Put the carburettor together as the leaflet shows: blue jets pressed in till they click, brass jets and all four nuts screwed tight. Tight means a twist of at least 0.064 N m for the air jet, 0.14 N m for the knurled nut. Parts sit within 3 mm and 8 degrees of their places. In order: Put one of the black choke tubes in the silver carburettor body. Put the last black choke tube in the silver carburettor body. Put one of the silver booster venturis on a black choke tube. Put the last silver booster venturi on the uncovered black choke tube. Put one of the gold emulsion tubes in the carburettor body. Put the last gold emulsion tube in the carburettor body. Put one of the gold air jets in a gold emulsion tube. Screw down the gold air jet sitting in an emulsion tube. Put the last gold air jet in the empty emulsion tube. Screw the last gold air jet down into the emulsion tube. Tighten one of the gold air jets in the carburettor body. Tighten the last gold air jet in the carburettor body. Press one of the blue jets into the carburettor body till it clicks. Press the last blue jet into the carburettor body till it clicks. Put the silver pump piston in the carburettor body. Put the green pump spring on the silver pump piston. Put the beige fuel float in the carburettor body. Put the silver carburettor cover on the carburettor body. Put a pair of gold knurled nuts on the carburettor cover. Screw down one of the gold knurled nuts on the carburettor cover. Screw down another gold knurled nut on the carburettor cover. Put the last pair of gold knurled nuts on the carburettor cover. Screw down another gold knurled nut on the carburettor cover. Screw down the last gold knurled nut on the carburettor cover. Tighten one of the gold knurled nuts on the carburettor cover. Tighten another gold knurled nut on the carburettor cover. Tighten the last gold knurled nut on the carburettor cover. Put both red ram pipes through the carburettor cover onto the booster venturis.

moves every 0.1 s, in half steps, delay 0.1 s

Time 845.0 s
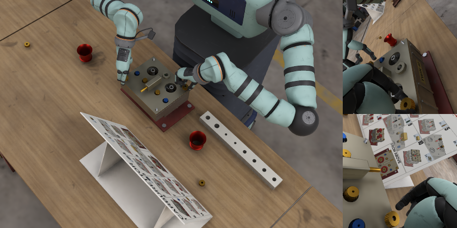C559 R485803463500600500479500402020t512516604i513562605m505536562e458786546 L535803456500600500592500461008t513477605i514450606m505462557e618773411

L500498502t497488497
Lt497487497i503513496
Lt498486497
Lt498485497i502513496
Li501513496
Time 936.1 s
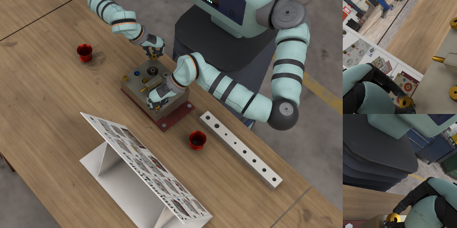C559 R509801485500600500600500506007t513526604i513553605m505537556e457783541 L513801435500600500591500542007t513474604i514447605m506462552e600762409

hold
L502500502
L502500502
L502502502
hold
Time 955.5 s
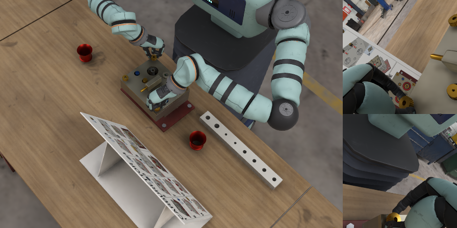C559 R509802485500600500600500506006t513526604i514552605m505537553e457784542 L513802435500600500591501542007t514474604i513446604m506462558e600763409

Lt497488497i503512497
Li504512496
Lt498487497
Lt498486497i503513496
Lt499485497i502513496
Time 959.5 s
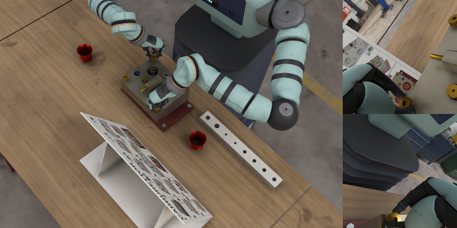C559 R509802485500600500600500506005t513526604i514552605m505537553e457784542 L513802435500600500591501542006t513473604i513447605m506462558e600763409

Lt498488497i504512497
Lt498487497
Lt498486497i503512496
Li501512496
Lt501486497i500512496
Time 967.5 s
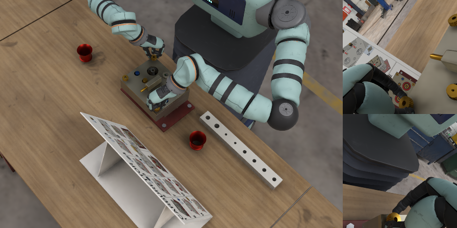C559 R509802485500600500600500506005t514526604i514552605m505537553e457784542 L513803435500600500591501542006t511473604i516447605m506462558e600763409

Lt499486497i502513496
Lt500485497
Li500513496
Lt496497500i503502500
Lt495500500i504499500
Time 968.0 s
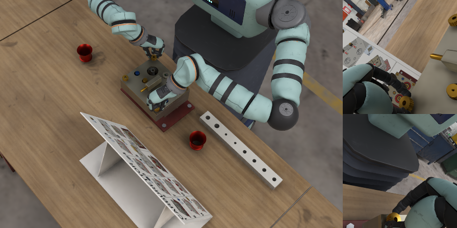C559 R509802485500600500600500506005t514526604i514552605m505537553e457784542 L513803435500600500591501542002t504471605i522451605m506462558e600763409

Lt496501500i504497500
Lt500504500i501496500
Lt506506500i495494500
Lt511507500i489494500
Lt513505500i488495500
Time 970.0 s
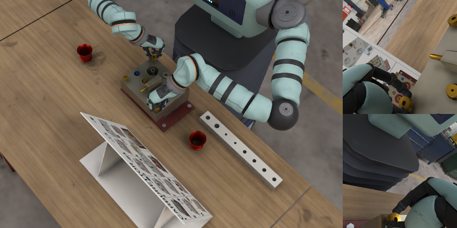C559 R509802485500600500600500505005t513526604i514552605m505537553e457784541 L513802435500600500591501542002t503471605i523450605m506462558e600763409

Lt498502499i503497500
Lt503505500i497494500
Lt510507500i491493500
Lt513506500i487495500
Lt511502500i490499500
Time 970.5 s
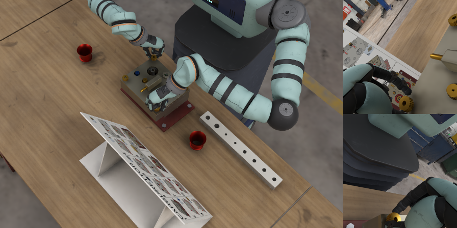C559 R509802485500600500600500506005t513526604i514552605m505537553e457784542 L513803435500600500591501542010t506476605i520444605m506462558e600763409

Lt506496499i495505499
Lt502489498i499511498
Lt501486497i501513497
Lt498488497i502512497
hold
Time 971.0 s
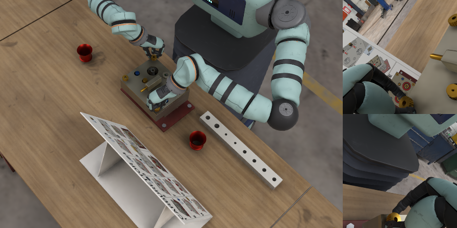C559 R509802485500600500600500506005t513527604i514552605m505537553e457784542 L513803435500600500591501542007t513474604i513447605m506462558e600763409

Lt497488497i503512497
Li503512496
Lt498487496i504512496
Lt498486497i503513496
Lt498485497i502513496
Li501513496
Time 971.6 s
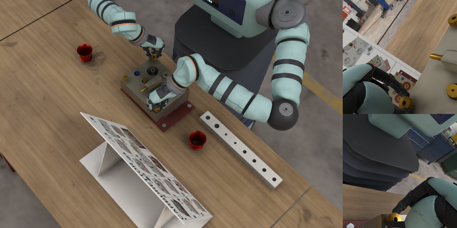C559 R509802485500600500600500506005t513527604i514552605m505537553e457784542 L513803435500600500591501542004t508472605i520449605m506462558e600763409

Lt501485497
Lt496498499i503501500
Lt495500499i504498500
Lt495502499i503497500
Lt500504500i500495500
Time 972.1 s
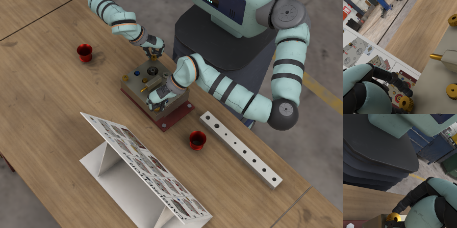C559 R509802485500600500600500506005t513526604i514552605m505537553e457784542 L513803435500600500591501542003t501471604i526450605m506462558e600763409

Lt507506500i494493500
Lt512506500i488494500
Lt512505500i488496500
Lt508499500i492502500
Lt504492499i498509499
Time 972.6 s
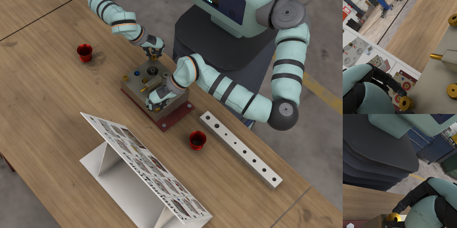C559 R509802485500600500600500506005t513526604i514552605m505537553e457784542 L513803435500600500591501542013t513478604i513443605m506462558e600763409

Lt501486497i501514497
Lt498488497i502513497
Lt498489497
Lt498489497i503512496
Lt498488497
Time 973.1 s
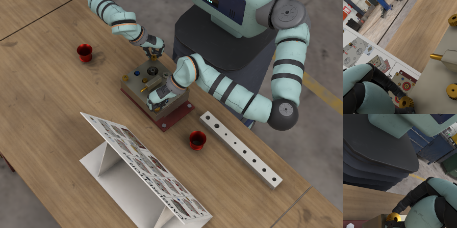C559 R509802485500600500600500506005t513527604i514552605m505537553e457784542 L513803435500600500591501542007t512474604i513447605m506462558e600763409

Lt498487497i504512496
Lt498486497
Li503512496
Lt500486497i501513496
Lt501486497i500513496
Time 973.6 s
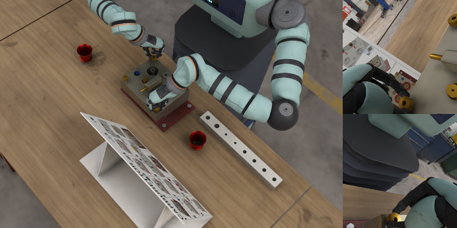C559 R509802485500600500600500506005t513526604i514552605m505537553e457784542 L513803435500600500591501542003t506471604i520449605m506462558e600763409

Lt497497500i503502500
Lt496500500i505500500
Lt495502500i505498500
Lt498503500i502496500
Lt504506500i496494500
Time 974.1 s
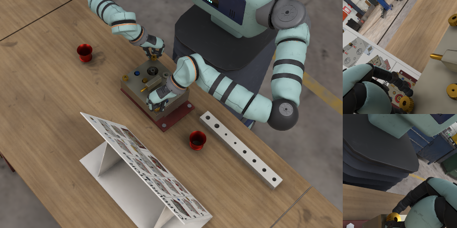C559 R509802485500600500600500506005t513526604i514552605m505537553e457784542 L513803435500600500591501542004t500472604i526449605m506462558e600763409

Lt511507500i490493500
Lt513505500i487495500
Lt510501499i491500499
Lt506494499i496506499
Lt502488498i500512498
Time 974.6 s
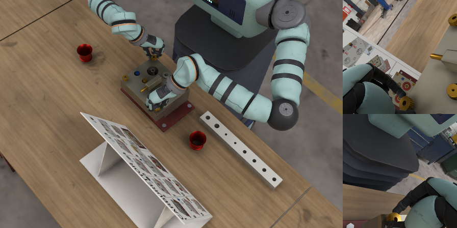C559 R509802485500600500600500506005t513526604i514552605m505537553e457784542 L513803435500600500591501542010t514476604i513444604m506462558e600763409

Lt501487497i501513497
Lt498489497i502512497
Lt497489497
Li503511497
Lt497488497i503512497
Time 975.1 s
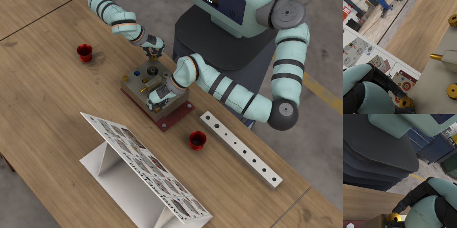C559 R509802485500600500600500506005t513527604i514552605m505537553e457784542 L513803435500600500591501542006t512473604i514447605m506462558e600763409

Lt498487497i504512497
Lt498486497i503512496
Lt499486497i502513496
Lt501486497
Lt502486497i499512496
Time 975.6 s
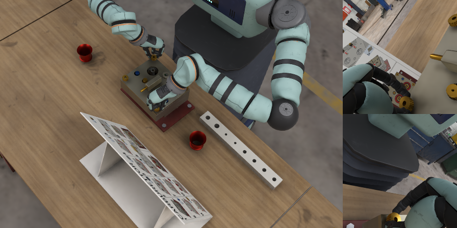C559 R509802485500600500600500506005t513526604i514552605m505537553e457784542 L513803435500600500591501542002t505471604i521450605m506462558e600763409

Lt496499500i504500500
Lt495501500i506498500
Lt496502500i504497500
Lt502505500i499495500
Lt508507500i492493500
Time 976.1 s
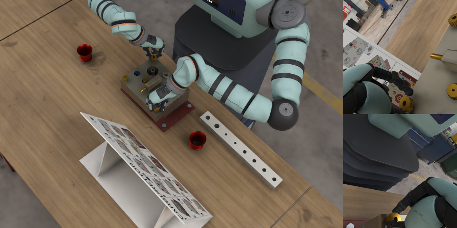C559 R509802485500600500600500506005t513526604i514552605m505537553e457784542 L513803435500600500591501542004t501472605i526448605m506462558e600763409

Lt513506500i488494500
Lt511503500i489497500
Lt507497499i494504499
Lt503491498i498510498
Lt501487497i501514497
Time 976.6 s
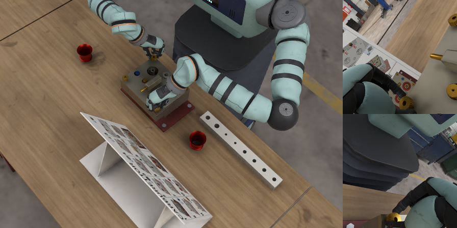C559 R509802485500600500600500506005t513526604i514552605m505537553e457784542 L513803435500600500591501542008t514475604i513446605m506462558e600763409

Lt498488497
Li502511497
Lt498489497i503511497
Rt500510497i501492498 Lt498488497
Lt498487497i504512496
Lt498487497
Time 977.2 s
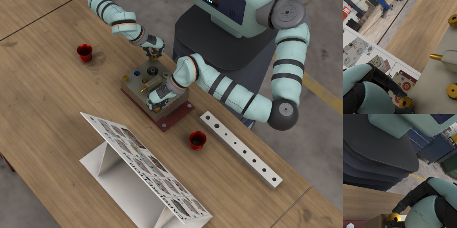C559 R509802485500600500600500506005t514526604i514552605m505537553e457784542 L513803435500600500591501542006t511473604i515447605m506462558e600763409

Lt498486497i503513496
hold
Lt501486497
Lt497498500i503502500
Lt495500500i505499500
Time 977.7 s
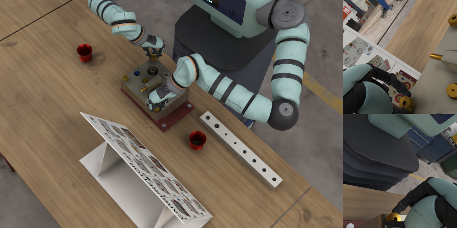C559 R509802485500600500600500506005t514526604i514552605m505537553e457784541 L513803435500600500591501542002t505470604i522450605m506462558e600763409

Lt495501500i505498500
Lt499503500i501496500
Lt506506500i495494500
Lt512507500i489494500
Lt513505500i488495500
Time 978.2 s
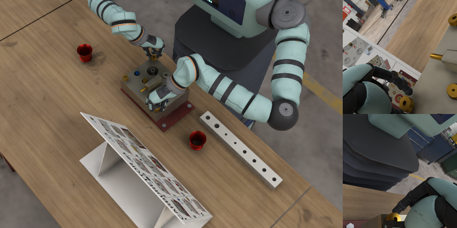C559 R509802485500600500600500506005t514526604i514552606m505537553e457784542 L513803435500600500591501542008t504474605i523446605m506462558e600763409

Lt509500499i492500500
Lt504493498i496507499
Lt501487497i500513497
Lt498488497i502513497
hold
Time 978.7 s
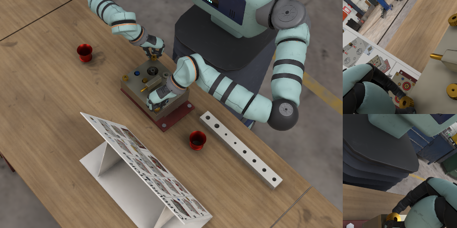C559 R509802485500600500600500506005t514526604i514552606m505537553e457784542 L513803435500600500591501542007t514473604i513447605m506462558e600763409

Lt498489497
Lt498489497i503511496
Lt497488497i503512496
Lt497487497i503512496
Lt498486497i502512496
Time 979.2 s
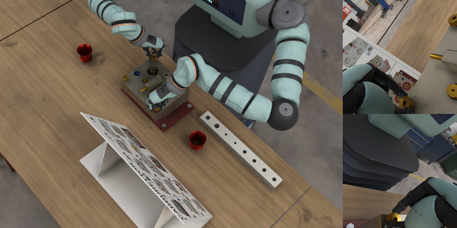C559 R509802485500600500600500506005t514526604i514552606m505537553e457784542 L513803435500600500591501542006t510473604i517448605m506462558e600763409

Li502513496
L502498500t501486498
Lt497497500i503502500
Lt496499500i503500500
Lt495501500i504498500
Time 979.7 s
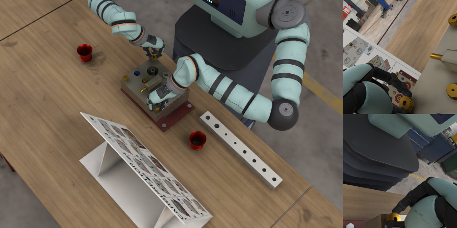C559 R509802485500600500600500506005t514526604i514552606m505537553e457784541 L513803435500600500591501542002t503470605i523451605m506462558e600763409

Lt498503500i503497500
Lt503505500i497494500
Lt510507500i491493500
Lt513506500i487494500
Lt511502499i490498500
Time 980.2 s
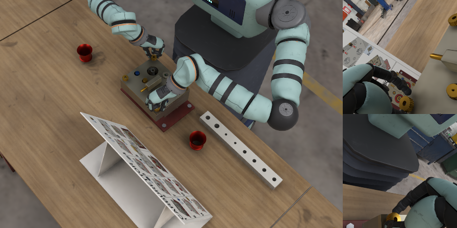C559 R509802485500600500600500506005t514526604i514552606m505537553e457784542 L513803435500600500591501542010t506475605i520444605m506462558e600763409

Lt506496498i495505499
Lt502489498i499512498
Lt501487497i502514497
Lt498489498
Lt498489497i502511497
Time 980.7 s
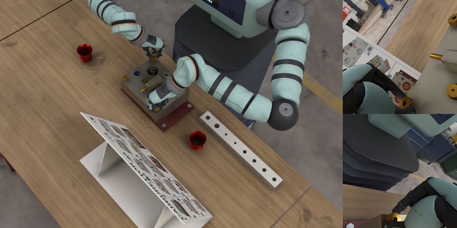C559 R509802485500600500600500506005t514526604i514552606m505537553e457784542 L513803435500600500591501542006t513473604i514447605m506462558e600763409

Lt498489497i503511497
Lt498488497
Lt497487497i503512496
Lt498486497i503512496
Lt499486497i503513496
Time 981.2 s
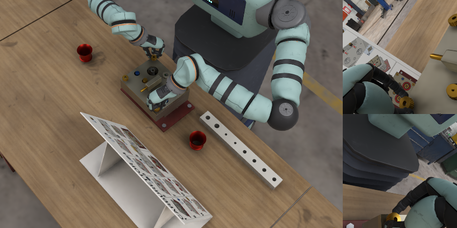C559 R509802485500600500600500506005t514526604i514552606m505537553e457784542 L513803435500600500591501542005t509473604i518448605m506462558e600763409

Lt500486497
Lt502486497i499512496
Lt497498500i502501500
Lt495501500i504498500
Lt496502500i504497500
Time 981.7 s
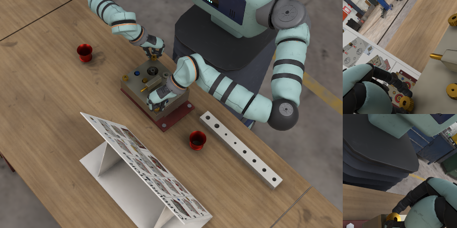C559 R509802485500600500600500506005t514526604i514552606m505537553e457784541 L513803435500600500591501542002t502471604i524451605m506462558e600763409

Lt501504500i500495500
Lt507506500i493493500
Lt512507500i488494500
Rt498510497 Lt512505500i488496500
Lt508499499i493502499
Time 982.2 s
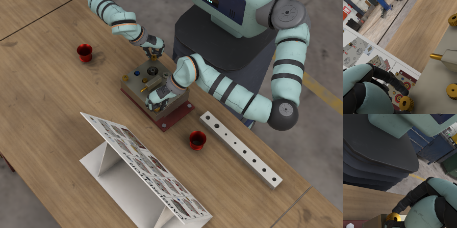C559 R509802485500600500600500506005t514526604i514552606m505537553e457784542 L513803435500600500591501542013t511477605i516443605m506462558e600763409

Lt504491498i498509499
Lt502486497i501514497
Lt498488497i501513497
Li502511497
Lt498489497i503511497
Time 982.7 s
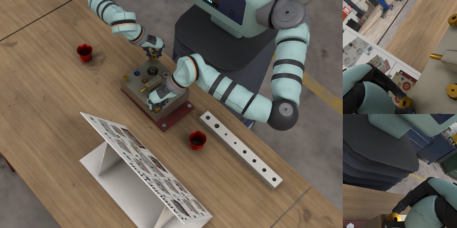C559 R509802485500600500600500506005t514527604i514552606m505537553e457784542 L513803435500600500591501542007t513474604i513447605m506462558e600763409

Lt498488497
Lt498487497i504512496
Lt498486497
Lt498486497
Lt500486497i501513496
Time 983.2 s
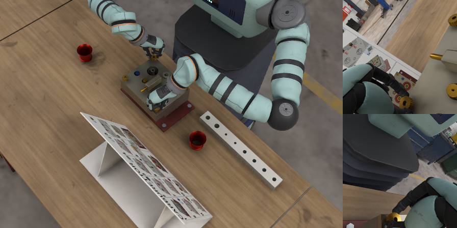C559 R509802485500600500600500506005t514526604i514552606m505537553e457784542 L513803435500600500591501542005t508472604i519448605m506462558e600763409

Lt501486498i500513497
Lt496497500i503503500
Lt495499500i504499500
Lt495501500i504498500
Lt499503500i502496500
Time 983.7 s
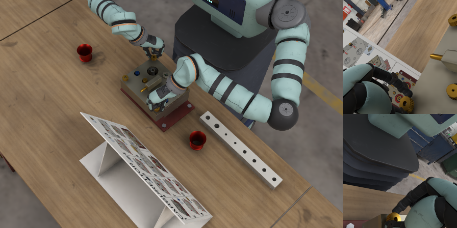C559 R509802485500600500600500506005t514527604i514552606m505537553e457784542 L513803435500600500591501542002t500471605i525450605m506462558e600763409

Lt505506500i496494500
Lt511507500i490493500
Lt513506499i488495500
Lt510501499i491500500
Lt505494498i496506499
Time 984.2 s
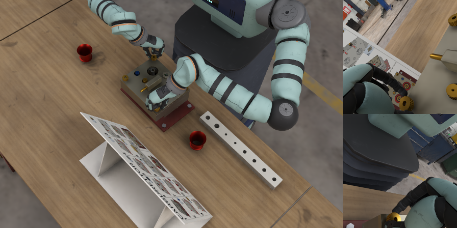C559 R509802485500600500600500506005t514527604i514552606m505537553e457784542 L513803435500600500591501542013t513477604i514442605m506462558e600763409

Lt502488498i500512498
Lt501487497i502513497
L502498500t498489498i502512497
Lt498489497
Lt497488497i502511496
Li503512496
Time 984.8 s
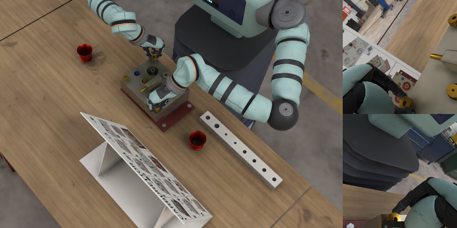C559 R509802485500600500600500506005t514527604i514552606m505537553e457784542 L513803435500600500591501542006t512474604i514447605m506462558e600763409

Lt498487497i504512496
Lt498486497
Lt499485497i502513496
hold
Lt502486497
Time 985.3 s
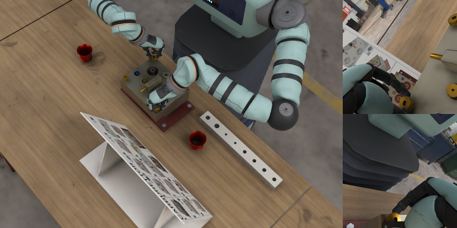C559 R509802485500600500600500506005t514527604i514552606m505537553e457784542 L513803435500600500591500542003t505471605i522450605m506462558e600763409

Lt496498500i503500500
Lt495501500i505498500
Lt496502500i503497500
Lt502505500i499495500
Lt508507500i492493500
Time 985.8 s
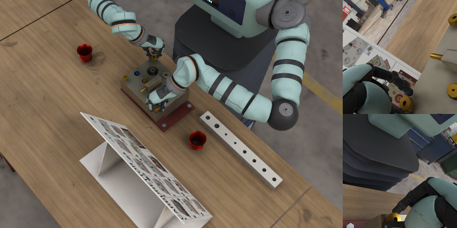C559 R509802485500600500600500506005t514527604i514552606m505537553e457784542 L513803435500600500591501542004t500472605i526448605m506462558e600763409

Lt513506500i488494500
Lt511503499i489497500
Lt507497499i494503500
Lt503491498i499510498
Lt501487497i501514497
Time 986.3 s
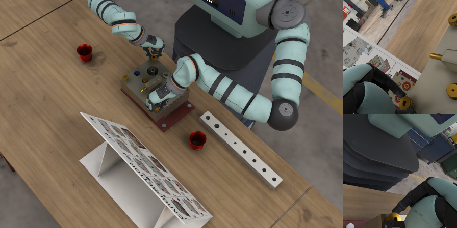C559 R509802485500600500600500506005t514527604i514552606m505537553e457784542 L513803435500600500591501542009t514475604i513446605m506462558e600763409

Lt498488497i501512497
Li502511497
Li503511497
Lt498488497i504512496
Lt498487497
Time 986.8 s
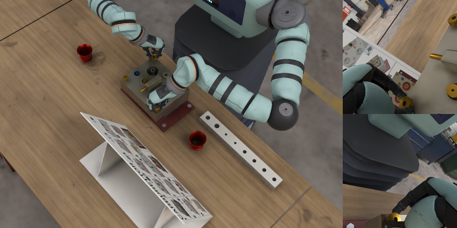C559 R509802485500600500600500506005t514527604i514552606m505537553e457784542 L513803435500600500591501542006t512474604i515447605m506462558e600763409

Lt498486497i503512496
Lt499486497i502512496
Lt500485497i502513496
hold
Lt497497500i503502500
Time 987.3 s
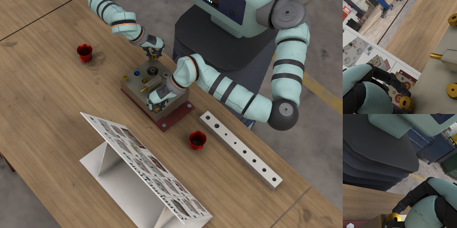C559 R509802485500600500600500506005t514526604i514552606m505537553e457784542 L513803435500600500591500542001t505470604i523451605m506462558e600763409

Lt495500500i503498500
Lt495502500i503497500
Lt499504500i500495500
Lt506506500i495494500
Lt512507500i489494500
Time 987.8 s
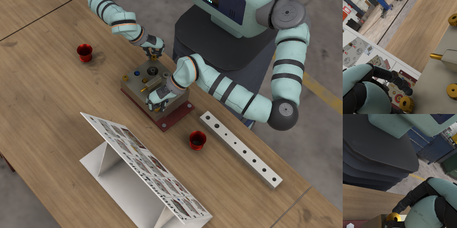C559 R509802485500600500600500506005t514527604i514552606m505537553e457784542 L513803435500600500591501542006t502473605i524446605m506462558e600763409

Lt513505500i488496500
Lt509500499i492501500
Lt504493498i497507499
Lt502487497i501513497
Lt498487497i502513497
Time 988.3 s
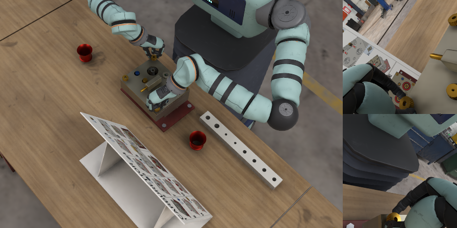C559 R509802485500600500600500506005t514527604i514552606m505537553e457784542 L513803435500600500591501542008t514474604i513446605m506462558e600763409

hold
Li502511497
Lt498488497i503511497
Li504512496
Lt498487497
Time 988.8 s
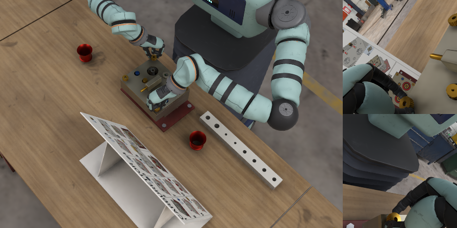C559 R509802485500600500600500506005t514527604i514552606m505537553e457784542 L513803435500600500591501542006t511473604i516447605m506462558e600763409

Lt498486497i502512496
Lt499485497i501513496
hold
Lt496496500i503503500
Lt496499500i503500500
